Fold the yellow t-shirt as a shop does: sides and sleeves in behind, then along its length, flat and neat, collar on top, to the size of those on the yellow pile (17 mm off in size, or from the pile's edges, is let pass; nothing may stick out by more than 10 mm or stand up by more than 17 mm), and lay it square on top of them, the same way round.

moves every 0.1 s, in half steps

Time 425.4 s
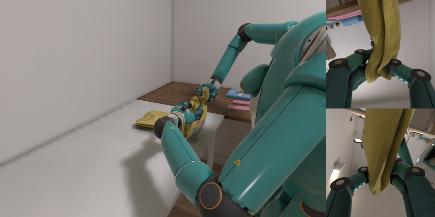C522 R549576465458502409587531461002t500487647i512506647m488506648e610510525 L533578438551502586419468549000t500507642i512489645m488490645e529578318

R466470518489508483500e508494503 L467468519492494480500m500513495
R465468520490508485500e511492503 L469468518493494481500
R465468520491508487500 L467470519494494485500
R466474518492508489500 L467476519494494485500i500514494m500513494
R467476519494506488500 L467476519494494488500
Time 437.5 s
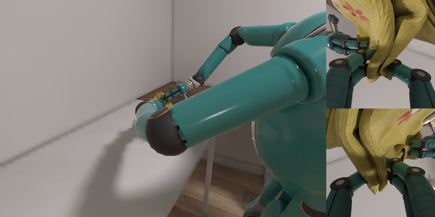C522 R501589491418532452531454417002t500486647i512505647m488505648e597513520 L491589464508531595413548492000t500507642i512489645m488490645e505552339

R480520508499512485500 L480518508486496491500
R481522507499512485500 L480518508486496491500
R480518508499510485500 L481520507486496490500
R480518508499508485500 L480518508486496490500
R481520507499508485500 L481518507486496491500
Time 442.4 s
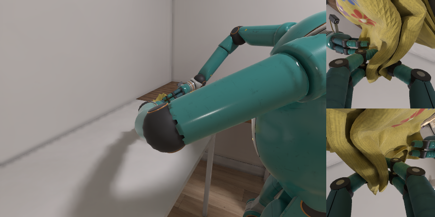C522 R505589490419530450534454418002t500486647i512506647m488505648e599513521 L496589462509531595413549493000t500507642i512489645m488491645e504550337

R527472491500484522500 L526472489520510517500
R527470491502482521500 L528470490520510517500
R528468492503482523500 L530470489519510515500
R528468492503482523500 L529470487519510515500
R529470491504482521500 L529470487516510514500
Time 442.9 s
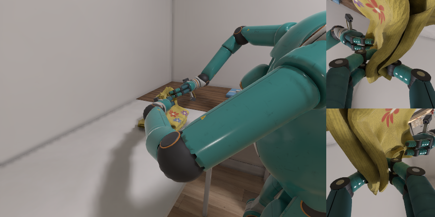C522 R513580488423515437555465424002t500487647i512506647m488505648e604513523 L503581459515516598407536508000t500507642i512489645m488491645e511561330

R529470491505484518500 L528472490514510513500
R528470492503484519500 L529472491514510513500
R528472492503482519500 L529474491514510513500
R526472493505484518500 L529474491514510513500
R524472494506484515500 L528476492511510512500
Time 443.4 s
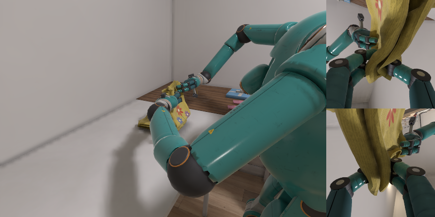C522 R521572485432506427570479432002t500487647i512506647m488505648e608511524 L511573456522506597405522521000t500507642i512489645m488491645e516567327

R523476492505484513500 L527480491511510512500
R523480492503486514500 L527482491508510511500t500485493
R522484491503486514500 L523484492507508510500
R519486493504488512500 L519484493507508510500m500513494
R515486494503490510500 L519486493506506508500t500485492i500515494
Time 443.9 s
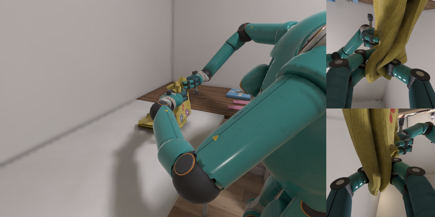C522 R527567483441502419580490441002t500487646i512506647m488505648e609509524 L518568454530501596405511529000t500506642i512488645m488490645e518569325

R515488494503490510500 L515488494505506509500m500514494
R511490494504492507500 L511492494504504507500
R505494497 Lt500485492i500516493
hold
R500500500500498500500 L500500500
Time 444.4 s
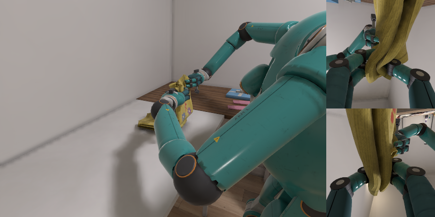C522 R529565482444501417583494444002t500487646i512506647m488506648e610508525 L520567453532501595405506532000t500506642i512488646m488491645e518569325

hold
hold
hold
hold
hold
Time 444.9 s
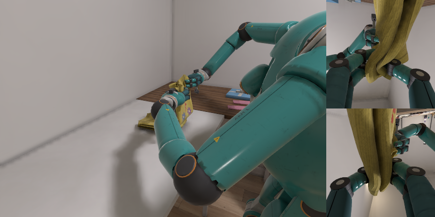C522 R529565482445501417583495445002t500487646i512506647m488506648e610508524 L520567453532500595405507532000t500506642i512488646m488491645e518569325

hold
hold
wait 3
R497502499 L501500497
R495504498499500498500 L499502494499500498500
R495506498 L499504494
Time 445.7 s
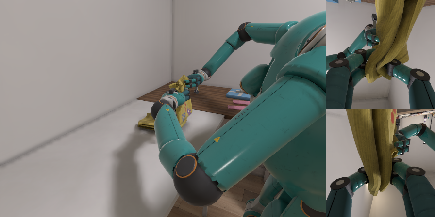C522 R528566482445501417583494445002t500487646i512506647m488506648e609509524 L520567452532501595405507532000t500506642i512488646m488491645e518569324

R496506500499502498500 L497504495499500498500
R496506502498502496500 L496504497498500496500
R496506502498502496500 L496506500498498496500
R495510503498504496500 L495510503498496496500
R491510505500506496500 L491512505497494495500
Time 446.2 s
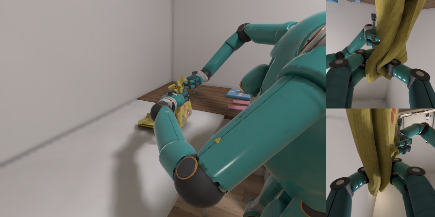C522 R527568482443501418582491443002t500487646i512506647m488506648e608510524 L518568452530501595405510530000t500506642i512488646m488490645e519570324

R491510505499506494500 L488510504497494495500
R491510505497506495500 L488510504495494496500
R488512506496508493500 L488512506495494494500
R486512507498510492500 L483512507495494494500
R482514509497512490500 L481514507494496492500
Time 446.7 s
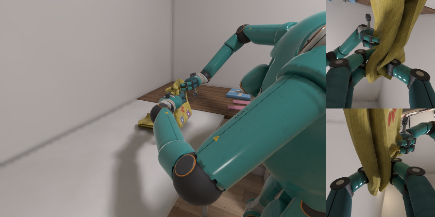C522 R523571484438503422577484438002t500487646i512506647m488505648e608511524 L515572453525504597404517524000t500506642i512489646m488490645e518569324

R480516510496512488500 L477514508493494490500
R480518508497512486500 L476516510492492489500
R481520507497514486500 L476518510492492489500
R481520507497516486500 L478520509490492489500
R479522507497516486500 L478520509489490488500
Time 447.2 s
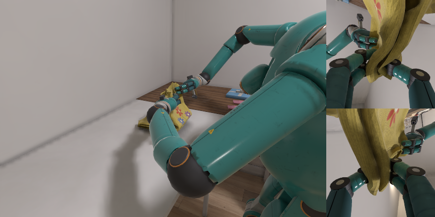C522 R518576486429509430566473430002t500487646i512506647m488505648e606512524 L508576456519509598405528516000t500506642i512489645m488490645e515566327

R479522507499516485500 L479522507487490489500
R481524507498518483500 L477522508486490487500
R482522509498518483500 L475520508486492487500
R481524507498516483500 L479522511486492487500
R480522508497516481500 L479522511485492488500
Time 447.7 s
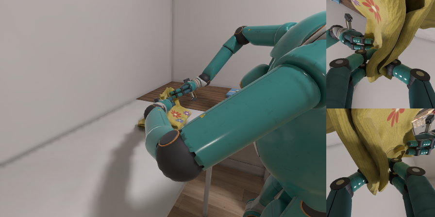C522 R513582488422518440552464422002t500487647i512506647m488505648e605513523 L503582458514518597408539506000t500506642i512489645m488490645e510559329

R479522507497516481500e484494495 L478522509484494486500
R480522506499514480500 L477520508484494486500e479466520
R480524506499514480500 L477522508484494486500
R480520508499514480500 L478520509482494487500
R481524507499512480500 L483524511481494485500
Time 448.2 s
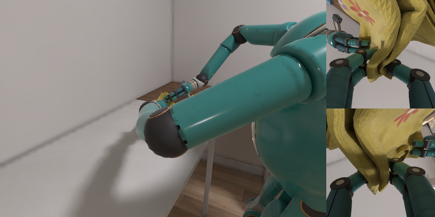C522 R507589491419532451531453417002t500487647i512506647m488505648e601512521 L497589461511532594415551492000t500507642i512489645m488490645e504550336

R480520506497510481500 L482520509484496486500
R483520507497510481500 L481520507484496486500
R483520507497510481500 L480518506482496487500
R483518507498508483500 L483518507484498486500
R483518507498508483500 L486518507485498488500
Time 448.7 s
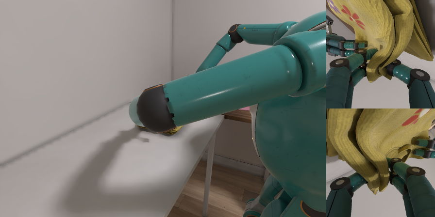C522 R503594492421543456517447417002t500487647i512506647m488505648e595510518 L492594463512544589421559482000t500507642i512489645m488490645e501542343

R486520507498508483500 L486518507485498488500
R486514507498506488500 L486512507485498488500
R490514507498504488500 L488514506487500489500
R490514507498504488500 L488514506488500490500
R491512505499504489500 L489512506491498491500
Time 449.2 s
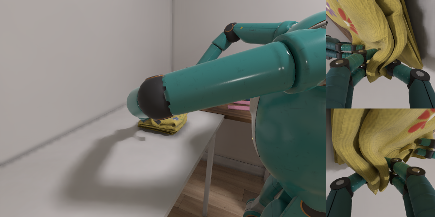C522 R499599494425552459506444418002t500487647i512506647m488505648e588509514 L488598465517553583429565473000t500506642i512489645m488490645e500539351

L492506502493498495500
R498502501
hold
hold
hold
R498498496t500526486m500480489 L504494503
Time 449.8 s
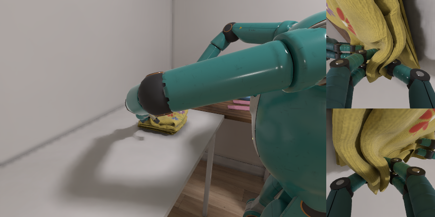C522 R498600495426555460503443418002t500487647i512506647m488505648e587509513 L487600465518556581431566470000t500506642i512489645m488490645e500538353

R498494492502502499500t500520490i500487493m500486492 L506488503t500491496i500510496m500509496
R495492491504504498500t500503496i500504498m500504497 L506488503t500507501i500497500m500496500
R494494492503506496500t500502499i500505500m500505499 L505492504t500510503i500495501m500494501
R492498493504506498500t500492499i500514500m500514499 L503496505502500499500t500520503i500486501m500484501
R492498493502504499500t500496500i500509500m500509500 L498498505t500512502i500492501m500491501
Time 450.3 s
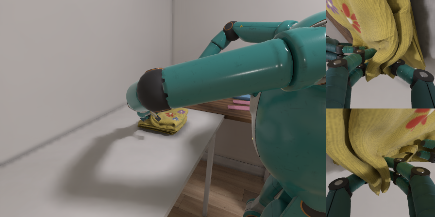C522 R497599493426557464498445416009t500486645i512512646m488511646e588508514 L489597466518556581431566470015t500516645i512484646m488484646e500536353

R489500497503506501500t500487500i500515500m500516500 L493500508502500499500t500514501i500489501m500488501
R481498499505506502500t500496500i500504500m500505500 L486500512504500498500t500503500i500497500m500497500
R479502504507506501500t500490500i500510500m500510500 L480502513t500505500i500494500m500494500
R478500505505506502500t500496500i500503500m500503500 L475502513502498499500
R478500505505506502500t500491500i500509500m500508500 L475502513502496499500
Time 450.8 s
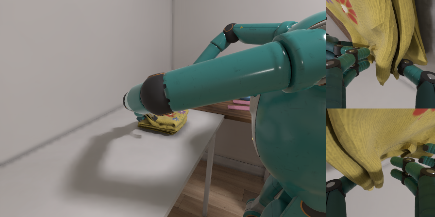C522 R492599493424558471494449414035t500474645i512525646m488525646e588510514 L484597469518554582432567471037t500528646i512474647m488473647e501540357

R480502506504506500500t500494500i500506500 L480502510
L489500506
R496500502
hold
hold
hold
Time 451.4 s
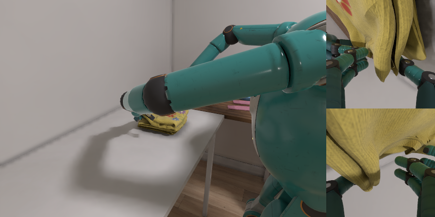C522 R489599494423558474492450413046t500468645i512531646m488531646e587512514 L482598471517553583433568470040t500529646i512472647m488472647e502541359

R491500505501502502500m500501500 L489502506500498500500
R480500508504504503500t500499500i500501500 L480502510501498502500
R475502508505504502500 L477502512501498502500
R474504511505506502500 L475502513501498502500
R476502510504504503500 L477502512502498504500
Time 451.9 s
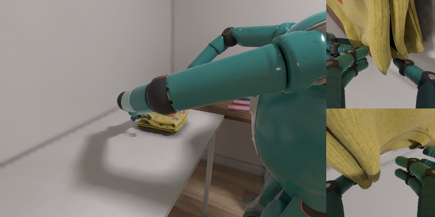C522 R485599496421558478490453412047t500467645i512532646m488531646e586515513 L477598473516553583432567470040t500529646i512472647m488472647e504542364

R480502510504504503500 L479502511502498504500
R482500509504504503500 L481502507501498502500
R486502507504502503500 L488502506
R489498506 L493500504501498502500
hold
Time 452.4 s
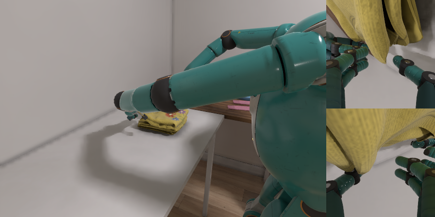C522 R480600498420557481489455411048t500467645i512532646m488531646e584518512 L473598475514552584432566470040t500529646i512472647m488472647e506543369

hold
hold
hold
hold
R498490505502502499500t500498500i500502500m500502500 L496492497t500501500i500498500m500499500
R500480509503504496500t500496500i500504500m500504500 L493484495499500498500t500503500i500496500m500497500
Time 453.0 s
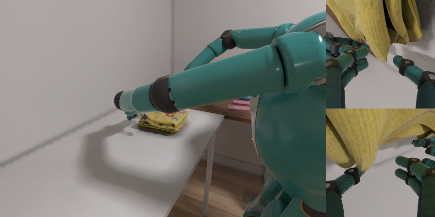C522 R480598499420557483488456411049t500466645i512532646m488532646e584517512 L472597475513552584432566469041t500530646i512472647m488472647e506543368

R501474511504506495500 L490476494497498499500
R504476512504506495500t500496500i500504500m500504500 L491476491497498499500t500503500i500497500m500496500
R505472513503506494500t500496500i500504500m500504500 L490474489496498500500t500504500i500496500m500496500
R507472514503506492500t500496500i500504500m500504500 L492474489495496498500m500496500
R508470516503506492500t500494500i500506500m500506500 L492472489495496498500t500506500i500494500m500494500
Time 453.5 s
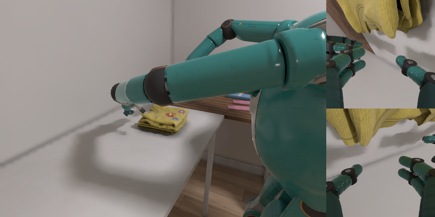C522 R482591502422562489481460410060t500460645i512538646m488538646e583506510 L470590473511555583433566465051t500534646i512466647m488466647e503537365

R512472514502506490500t500496500i500504500m500504500 L493474486494496497500t500504500i500497500m500497500
R518472513501504488500t500492500i500509500m500509500 L493476483491496496500t500508500i500492500m500492500
R521472509498502488500t500497500i500504500m500504500 L496474484491494496500t500503500i500496500m500497500
R525474509496502484500t500490500i500511500m500511500 L502476483489492497500t500511500i500489500m500489500
R528474510495500482500t500497500i500503500m500504500 L506476481488492495500t500503500i500496500m500496500
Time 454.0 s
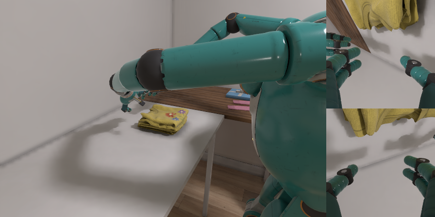C522 R486584505429570490474461412075t500453646i512546647m488545646e588498512 L469585468509561579437565457065t500542646i512459647m488460647e499527361

R527478508495498482500t500489500i500511500m500511500 L511478478487492493500t500511500i500489500m500489500
R528484506493496481500t500497500i500503500m500503500 L515482476487492493500t500503500i500496500m500496500
R524488503489494483500t500489500i500510500m500510500 L516484478487494493500t500511500i500489500m500489500
R522490504487494484500t500498500i500502500m500502500 L512486480486496491500t500504500i500497500m500496500
R520494503485492483500t500489500i500509500m500510500 L513490482486496491500t500512500i500489500m500489500
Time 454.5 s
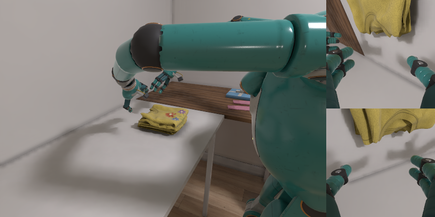C522 R494580507443580480471458414097t500442646i512556647m488556647e595502518 L472580462509570571445563444089t500554646i512448647m488448647e498515357

R520494503484490486500t500499500i500502500m500502500 L514492484486498491500t500503500i500497500m500497500
R520496503484490486500t500491500i500510500m500509500 L512494485486498491500t500510499i500490499m500490499
R517498502484490486500t500499500i500502500m500502500 L513494486489498492500t500501499i500498499m500498499
R513500500485492488500t500492500i500508500m500508500 L511498487489500492500t500509500i500490500m500490500
R511500499486494490500 L508500489492500493500t500508500i500492500m500492500
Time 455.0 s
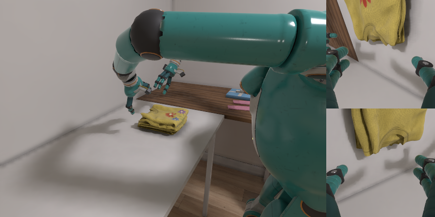C522 R499579507454582465472450418111t500435646i512564647m488564647e596508519 L476579458512576564450560437105t500561646i512439647m488439647e498509357

R507498501490496494500 L505500493495500496500t500507500
Lt500504500
hold
hold
hold
hold
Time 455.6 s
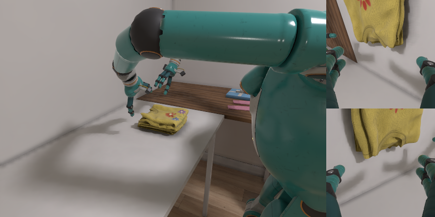C522 R500579507457581461472447420121t500430646i512568647m488568647e596509519 L476579457514577562452560436120t500570646i512433647m488432647e498508357

R500506500498500505500t500502500i500499500m500499500 L501506497505500497500t500497500i500501500m500502500
R498514501496500509500t500508501i500495501m500494501 L501510493511500494500t500492501i500505501m500505501
R496520502492500511500t500505500i500496500m500496500 L502516490514500493500t500495500i500505500m500505500
R495520503490498514500i500496499m500496499 L503516492519500493500t500498500i500502500m500502500
R498524505490498514500t500501499i500497499m500497499 L504520491520500490500t500492501i500507501m500507501
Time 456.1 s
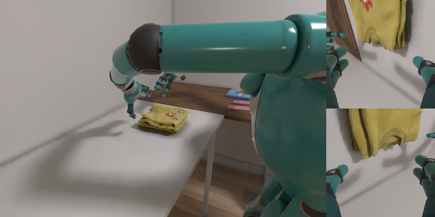C522 R499583507451575456477441423111t500436646i512564647m488564647e598515520 L477581456518570570455568443110t500564646i512437647m488437647e497515351

R498524505488500515500t500505499i500493499m500493499 L504522491520502490500t500496500i500504500m500504500
R496524505489500517500t500508499i500495500m500495500 L503520494520502492500t500493499
R496526505489498517500t500509500i500492500m500492500 L504522495520500492500i500505499m500506499
R494526501489496517500t500508500 L504522498519500493500t500495500i500500499m500499500
R493528499488496515500t500507500i500495500m500494500 L504522500519500493500t500497501i500505500m500505500
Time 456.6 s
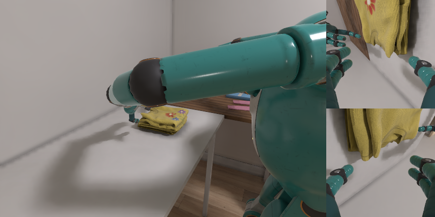C522 R498590508441561447490429430091t500446646i512555646m488554646e600527520 L478587454524553581461582458095t500555646i512443647m488443647e498530345

R493526499489498513500t500506500i500495500m500494500 L506522503516500492500t500501500i500502500m500503500
R495524498490498512500t500506500i500495500m500494500 L507522505514500493500t500494500i500510500m500511500
R496520497492496511500t500505500i500494500m500494500 L507516505513500495500t500491499i500510500m500510500
R497518499494498510500t500499500i500494500m500495500 L506514503510500497500t500496500i500504500m500503500
R497510499497500506500t500499500 L505508502505500497500t500489500i500508500m500508500
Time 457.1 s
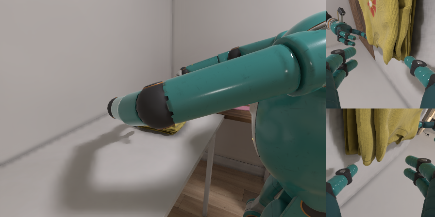C522 R496595508436550442499424435078t500452646i512547646m488547646e599538517 L480591456526542587465588468079t500549646i512452647m488453647e501541344

Rt500501500 Lt500501500i500502500m500502500
Rt500501500 Lt500500499
Rt500504500i500495500m500495500 Li500501500m500500499
Rt500501500i500499500m500499500 Lt500493499i500507499m500507499
Rt500503500i500497500m500497500 Lt500498500i500500499m500499500
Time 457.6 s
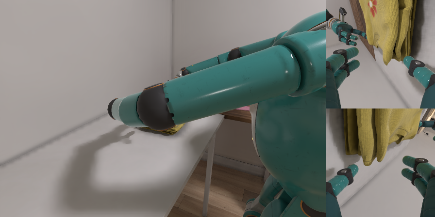C522 R496595507436550442499424436072t500454646i512543646m488543646e599539517 L480592456527542587466588468073t500547645i512456647m488457646e501542344

Rt500500499i500502500m500502500 L500496500i500499500m500498500
Rt500500499 L500490500
Rt500499500 L500484500
Ri500501500 L503482501i500499500
L503480501
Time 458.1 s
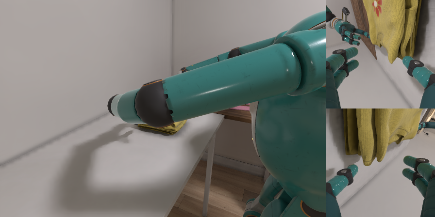C522 R496595507436550442499424436074t500454645i512545646m488545646e599539517 L480588456527542587466588468073t500546645i512455647m488455646e500540344

L502480504
L503480505
L504480507
L506482511
L508482516
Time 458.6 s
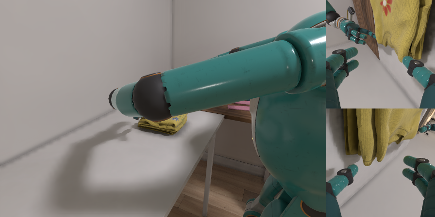C522 R496595507436550442499424436074t500454645i512545646m488545646e599539517 L482583458527542587466588468074t500546645i512455647m488455646e499537343

L509484522
L510488524
L510494524
L513498525502500499500
L510506524
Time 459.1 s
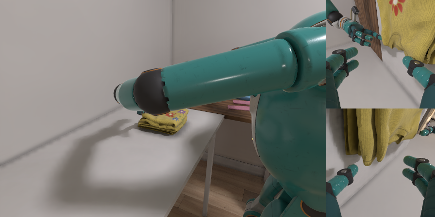C522 R496595507436550442499424436074t500454645i512545646m488545646e599539517 L484581464527541587466589468074t500546645i512455647m488455646e499535348

L507512521502500499500
L506516515504502500500
L502518508
L499522503502500499500
L496522502502500499500
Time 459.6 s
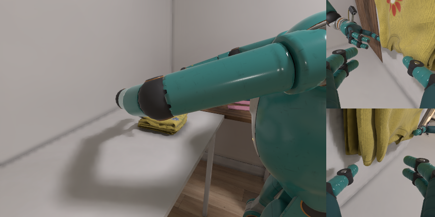C522 R496595507436550442499424436074t500454645i512545646m488545646e599539517 L485586467528539588466590471074t500546645i512455647m488455646e501540352

L499522503
L495518503
L492516502
L490512503
L492506502
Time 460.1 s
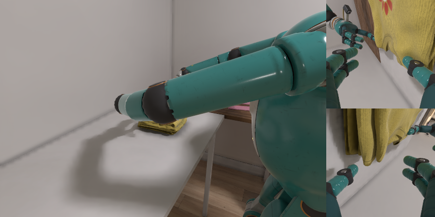C522 R496595507436550442499424436074t500454645i512545646m488545646e599539517 L484590468528539588466590471074t500546645i512455647m488455646e502544355

L496502502
hold
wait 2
L498494501
L498486501
L499482498498500501500
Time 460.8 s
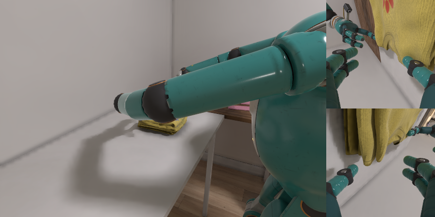C522 R496595507436550442499424436074t500454645i512545646m488545646e599539517 L483589468528539588466590471074t500546645i512455647m488455646e502543355

L497482495
L495480491498498501500
L495480491
L494480485498500501500
L493480481
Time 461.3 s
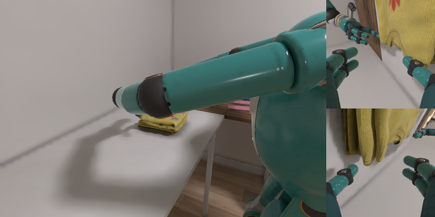C522 R496595507436550442499424436074t500454645i512545646m488545646e599539517 L482584466527540587466589469074t500546645i512455647m488455646e500538351

L492482477498500501500
L492488475
L492496477
L496504479
L497508481
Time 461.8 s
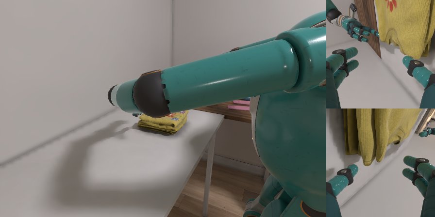C522 R496595507436550442499424436074t500454645i512545646m488545646e599539517 L480581460526541587466588469074t500546645i512455647m488455646e499536346

L497512481
L498514483
L498514488
hold
L499504498
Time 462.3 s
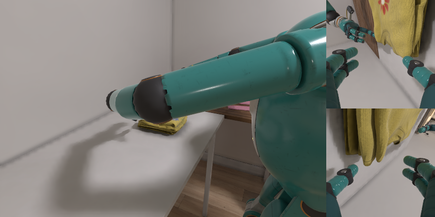C522 R496595507436550442499424436074t500454645i512545646m488545646e599539517 L480584456527541587466589469074t500546645i512455647m488455646e499538343

hold
hold
R504500500497498499500 L501502497
R508500498 L503506494498500501500
R512500498497498499500 L505508493
R513498500499498498500 L506510495
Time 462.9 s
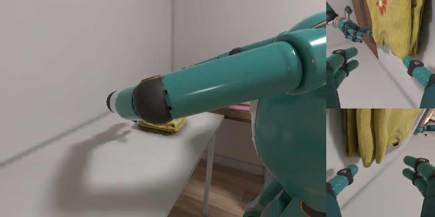C522 R498595507437549440499422437074t500454645i512545646m488545646e600539517 L480585455526542587465588468074t500546645i512455647m488455646e499538342

R515500499498496496500 L507512496497500499500
R514500497496496497500 L509510495
R516500496496496497500 L509510495498500501500
R516500496496494497500 L508512494
R517500493496492497500 L508512494498500501500
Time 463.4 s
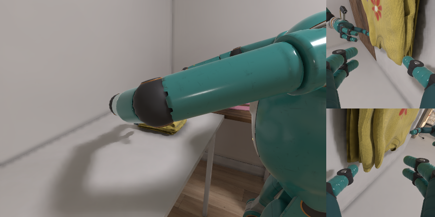C522 R502595506440549437500421439074t500454645i512545646m488545646e602538518 L482588454526543586465588467074t500546645i512455647m488455646e500539341

R516500492495492496500 L510514493496498502500
R516498492495492496500 L511516494
R514498493495492496500 L512516496498500501500
R510500493497492495500 L512516498496500502500
R506500490498494496500 L513516500
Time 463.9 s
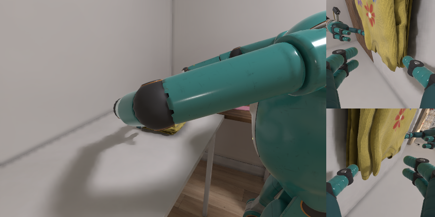C522 R506595504447549431501419442074t500454645i512545646m488545646e601538518 L485592452525545585464586465074t500546645i512455647m488455646e500539339

R500500487496494497500 L511512503496498502500
R496500484 L511510508496500500500
R490498480497498499500 L507502514
R491498478497498499500 L507502514498500501500
R490500476 L507500517498498501500
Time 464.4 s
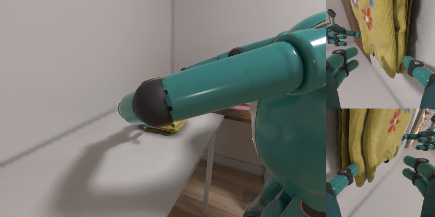C522 R505594500450548428502417444074t500454645i512545646m488545646e599539517 L488595454524548584464585462074t500546645i512455647m488455646e500538341

R490500476 L507500519
R492500480 L509500518498500501500
R493500483 L508500516
R494500485 L506500515
R494500485 L504500512
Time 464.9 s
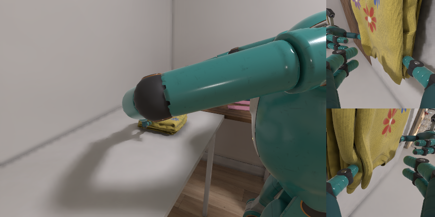C522 R503594495451548427502417444074t500454645i512545646m488545646e598539516 L490595459524549584463584461074t500546645i512455647m488455646e499537345

R494500485 L504498512
R494500488 L503498510
hold
R499500498
hold
hold
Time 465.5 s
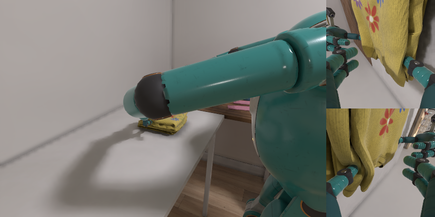C522 R502594492451548427502417444074t500454645i512545646m488545646e597539516 L490595461523549584463584461074t500546645i512455647m488455646e499537347

hold
Rt500501500
R501500502
R505500509 L498500492
R510500520 L494500485
R514500527 L493500481
R517500527 L493500481
